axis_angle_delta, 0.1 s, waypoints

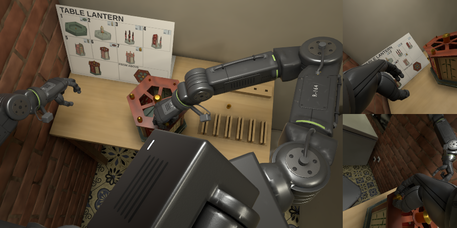R 343 -48 228, -2 0 -100, 0 100 0, 8, tips 13 28 104, 20 48 105, 5 50 105, -8 34 52, -18 33 47. L 516 199 260, -4 -27 -96, -74 66 -15, 30, tips 13 -17 105, 20 -60 106, 5 -60 105, -8 -34 56, -18 -33 50. Base. Camera 81 29 1063, 32 -11 -94, -34 -94 0

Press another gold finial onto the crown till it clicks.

right position: 0.0 0.0 -0.6; rotation: -0.42 -0.41 -0.81 0.2; gripper: 0.0; thumb: 0.2 0.9 -0.3; index: -0.1 -0.7 -0.2; middle: 0.0 -0.4 -0.1; ring: 0.0 0.0 -0.1; little: 0.1 0.1 -0.2
left position: 0.0 0.0 0.0; gripper: 3.0; thumb: 0.0 0.0 0.0; index: 0.0 0.0 0.0; middle: 0.0 -0.1 0.0; ring: 0.0 0.0 0.0; little: 0.0 0.0 0.0
base: 0.0 0.0 0.0
